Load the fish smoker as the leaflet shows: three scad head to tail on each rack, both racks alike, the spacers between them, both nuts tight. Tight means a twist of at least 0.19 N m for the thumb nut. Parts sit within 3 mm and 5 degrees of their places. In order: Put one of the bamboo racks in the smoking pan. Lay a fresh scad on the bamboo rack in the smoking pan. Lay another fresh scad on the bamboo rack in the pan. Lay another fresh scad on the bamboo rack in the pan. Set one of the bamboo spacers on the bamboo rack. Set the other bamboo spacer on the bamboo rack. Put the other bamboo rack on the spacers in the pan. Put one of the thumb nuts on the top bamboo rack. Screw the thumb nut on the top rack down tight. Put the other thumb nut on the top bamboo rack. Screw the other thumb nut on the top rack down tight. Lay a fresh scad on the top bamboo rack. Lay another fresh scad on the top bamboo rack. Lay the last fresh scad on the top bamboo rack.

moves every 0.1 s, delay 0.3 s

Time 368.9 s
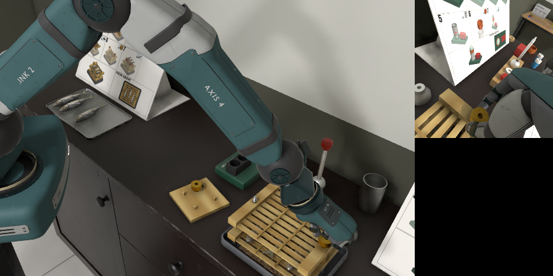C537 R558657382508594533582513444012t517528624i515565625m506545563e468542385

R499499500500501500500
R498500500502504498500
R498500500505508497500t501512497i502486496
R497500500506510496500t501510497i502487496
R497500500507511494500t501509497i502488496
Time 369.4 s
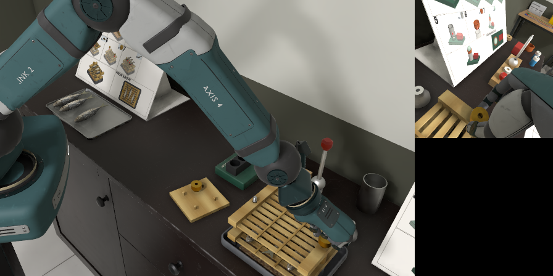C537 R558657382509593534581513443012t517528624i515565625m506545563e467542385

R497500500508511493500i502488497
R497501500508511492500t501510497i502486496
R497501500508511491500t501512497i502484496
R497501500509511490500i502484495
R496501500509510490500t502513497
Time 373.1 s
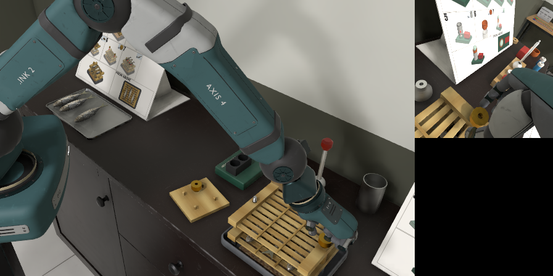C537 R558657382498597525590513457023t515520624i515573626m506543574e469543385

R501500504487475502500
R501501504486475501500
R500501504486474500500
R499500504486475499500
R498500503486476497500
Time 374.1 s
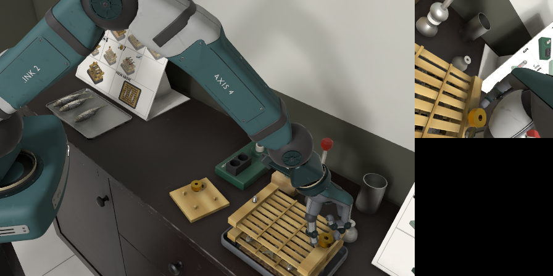C537 R558657383503594465590513542023t515520624i515573626m506543574e469542389

R497502502487484490500
R497502501487486490500
R496502500487487489500
R496502500489490490500
R498501500494494494500
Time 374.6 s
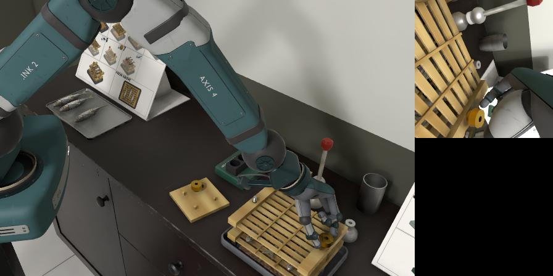C537 R558658383533579448574513566023t515520624i515573626m506543574e467541391

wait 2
R500500500500500500500
Rt500504500i500494500
hold
Ri500494500
Rt500503500i500495499
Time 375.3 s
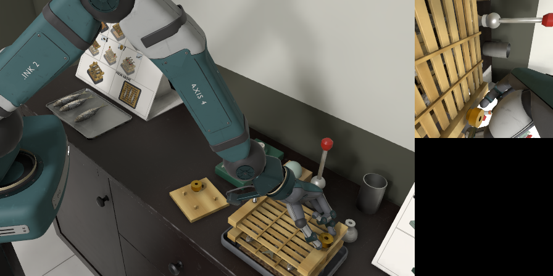C537 R557658383546569444568513572023t515521624i515573626m506543574e467541391

Rt500503500
Rt500503500i500497500
Rt500499500i500499500
R500499499503503503500t500505499i501494499m500500499
R501499499506505506500t501511497i502488496m500500497
R502499499508507507500t501515496i502485495
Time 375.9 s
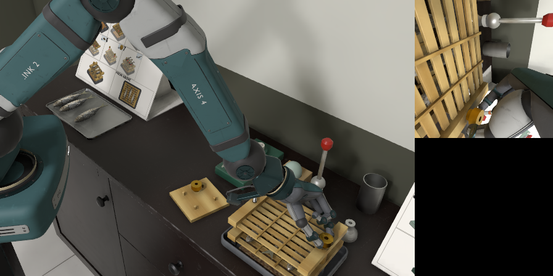C537 R557658383546569444568513572014t515525624i515566626m506543574e467541391

R502498499509509508500m500500497
R502498499509509508500t501514497i502485496m500500497
R502499499509510507500m500500497
R502499499509511507500m500500497
R503499499509511507500m500500497
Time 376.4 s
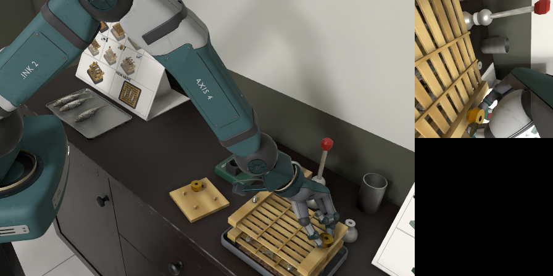C537 R558658383530580449575513564012t515527624i515564625m507544571e467541390

R502499499509511505500
R502499498508511504500i502487496m500500497
R502499498507511504500
R501499499506509503500t502513497i502489497m500500497
R500500499504505502500t502512497i502490497m500501498
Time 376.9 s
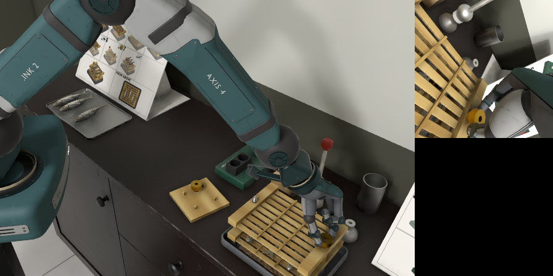C537 R558657383510591459586513550012t514526624i515563625m507544566e468542389

R500500499501502501500
hold
hold
R500500499503504501500t502514496i501488496
R500500499505508502500
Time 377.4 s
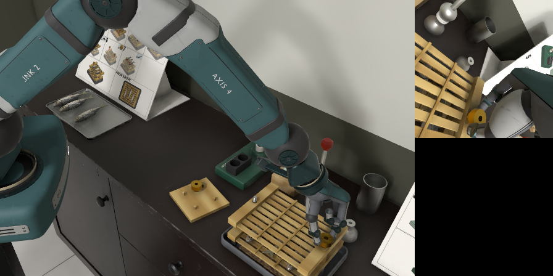C537 R558657383502594465590513541013t515526624i516564625m507545563e469542389

R501500498507511503500t503515496i502487496
R501500498507512503500
R500500498507513502500i502486496
R500499498508514502500
R500499498508514502500
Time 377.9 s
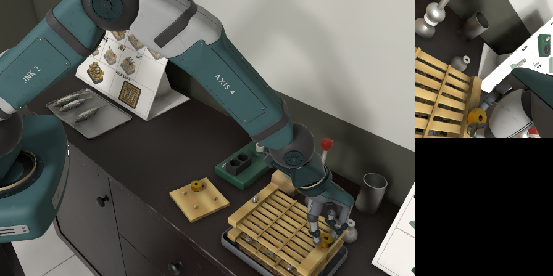C537 R558657383494596474595513528012t515527624i515564625m507545563e469543388

R500500498507514501500
R500500498507513500500
R499500498507513500500
R499500498506512500500
R500500498505510500500
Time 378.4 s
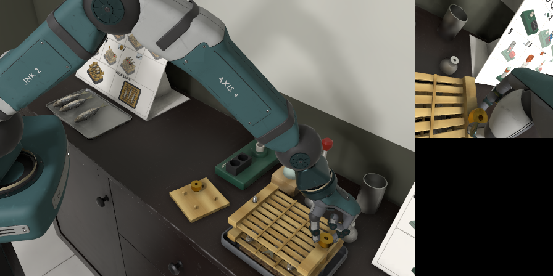C537 R559657382488599491599513505012t515527624i515564625m507545563e470544387

R500500499503506500500
hold
hold
R499500499502504500500
R499500499505509500500
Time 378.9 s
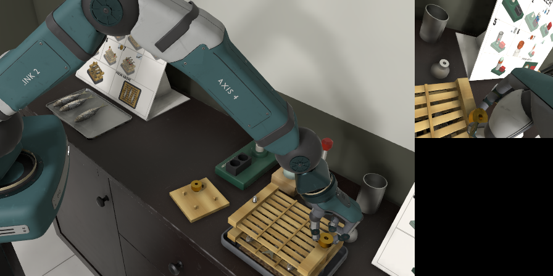C537 R559657382487599501599513491012t515528624i515565625m507545563e470544386

R499500499506512499500
R499500498507513499500
R499500499507513498500
R498500499507513498500
R498500499507514498500
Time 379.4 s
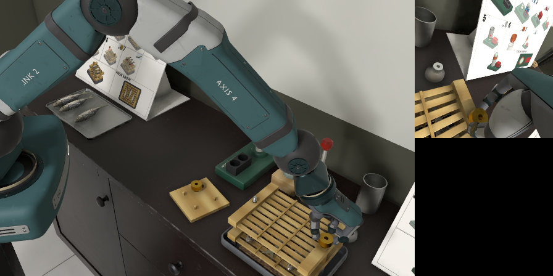C537 R559657382490599512596513476012t516528624i515565625m507545563e469544386

R498501499508514497500
R498501499507513497500
R498500499507512497500
R498501499506511496500
R498501499506509496500
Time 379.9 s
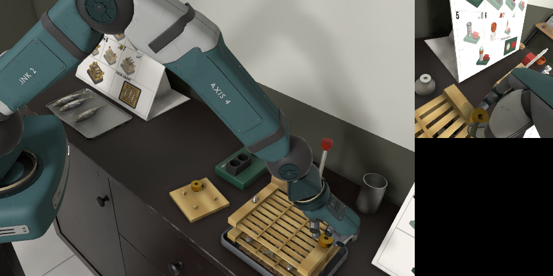C537 R559657382500596527588513454012t515528624i515565625m507545563e468543385

R498500500503506498500
R499500500501502500500
hold
R499500501
R499500501501501500500
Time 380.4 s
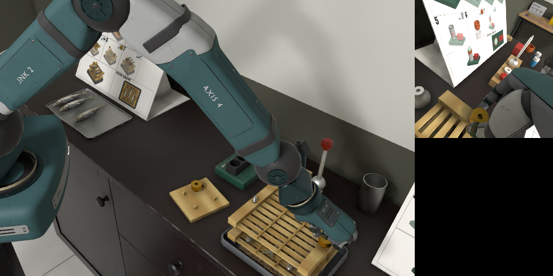C537 R559657382509594534582513444012t515528624i515565625m507545563e468542385

R498500500503504499500
R497500500505507497500
R497500500506510495500
R497501500507511494500
R497501500508511493500t501512497
R496501500508511492500
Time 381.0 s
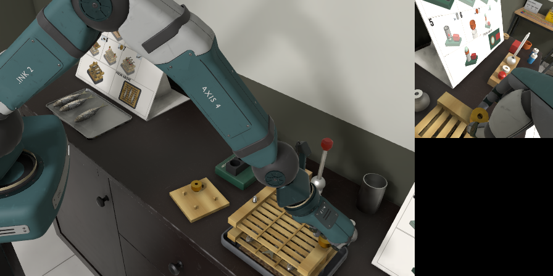C537 R558657382514592537577513438012t515528624i515565625m507545563e467541384

R496501500508511491500
R496501500509511491500
R496501501509510490500
R496502501508509489500t502511497i502486496
R496502501508508489500
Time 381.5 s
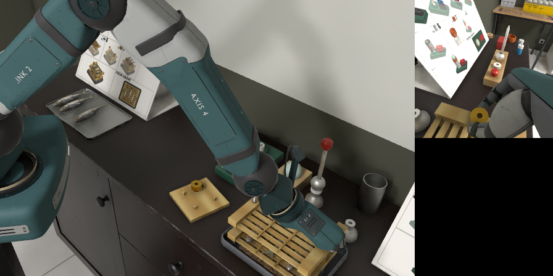C537 R558657381536581545565513425012t515528624i515565625m507545563e467541384

R496502500508507490500i502486496
R497502500507506490500
R497502501506505491500
R497501501504503495500
hold
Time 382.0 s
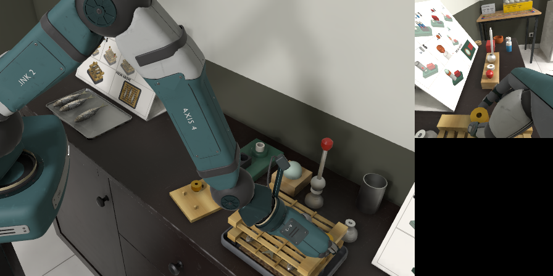C537 R558658381558565549555513417012t515528624i515566625m507545563e470544384

hold
Rt502509498i502489497
Rt501503499i501496499
Rt500499500i500501500
Rt500496500i500503500
Rt500494500i500504500
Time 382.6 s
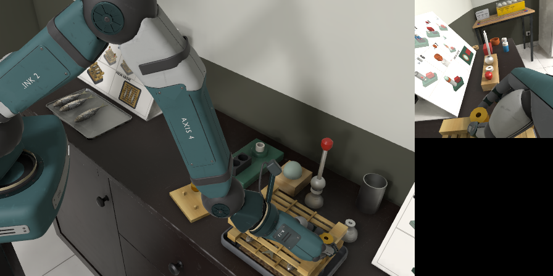C537 R558658381564559550553513416012t515528624i515566626m507545563e471545384

Rt500493500i500506499m500499505
Ri500506499m500500506
Ri500503500m500500506
R501500500499499501500i500500501m499500506
R502499500496497506500i500499500m499499505
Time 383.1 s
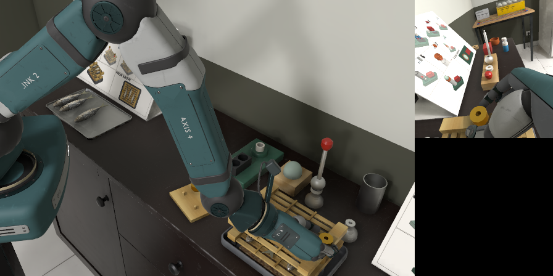C537 R557658382564559550553513416022t515522624i515573625m507544567e471545384

R502498500492493511500t500500501
R502497500490490514500i500499500m500500502
R503497500489489515500
R504497500488487515500
R503497501488485515500
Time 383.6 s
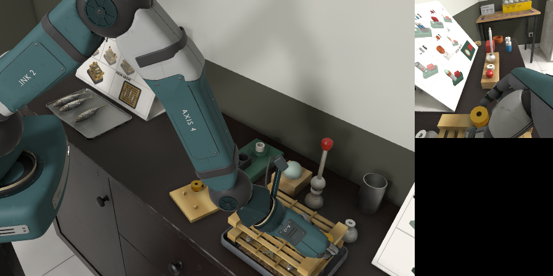C537 R557658382550572548558513420023t515520624i515574625m506543573e468542384

R503497501487483514500
R504498501487481512500
R504499502487479511500
R504498502486478510500
R503499502486477508500
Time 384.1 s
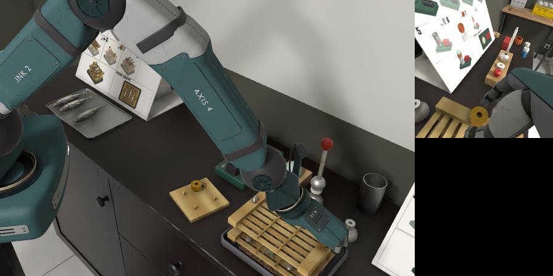C537 R558657382516591538577513437023t515521625i515573626m506543574e467541384

R502500503487476506500
R501500504487475505500
R501499504486475504500
R501499503486474502500
R501500503486474501500
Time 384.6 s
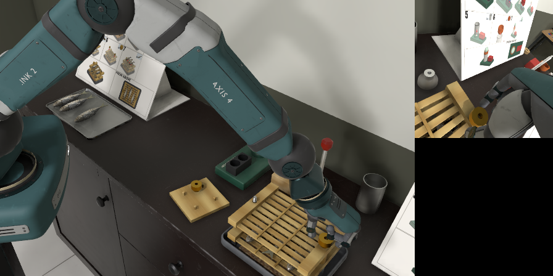C537 R558657382490599513596513474023t515521625i515573626m506543574e469543386

R500500504487475500500
R499501504487476498500
R499501503486476497500
R498501503486476496500
R498500503486478495500
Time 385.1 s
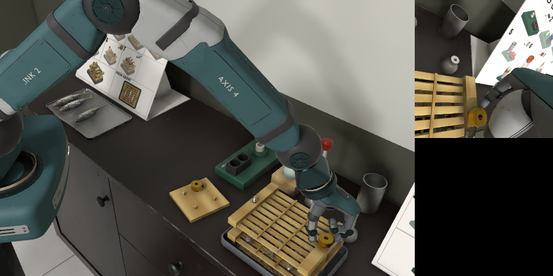C537 R558657382491598481597513518023t515521625i515573626m506543574e470544388

R497501503486479494500
R496501502486480492500
R497501502486482491500
R497501502487484490500
R497502501487486490500
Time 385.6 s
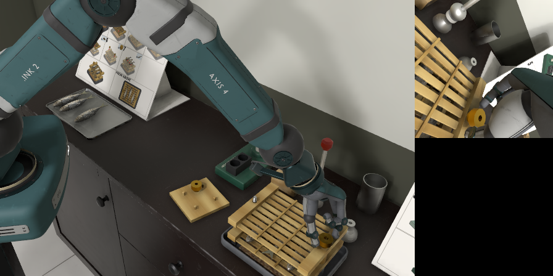C537 R558657383515589456583513554023t515521625i515573626m506543574e468541390

R497502501488487489500
R497502501489490490500
R498502500493494494500
R499501499
hold
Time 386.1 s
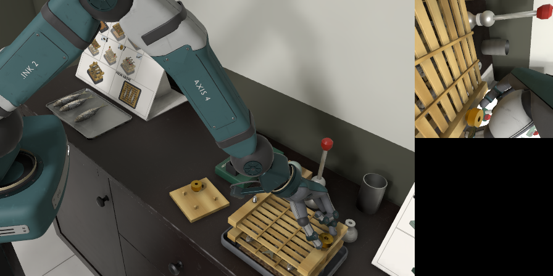C537 R558657383544571444569513571023t515521625i515573626m506543574e467541391

hold
Rt500506500i500494500
hold
Rt500506500i500494500
Rt500502499i500497499
Rt500506498i500494498m500500499
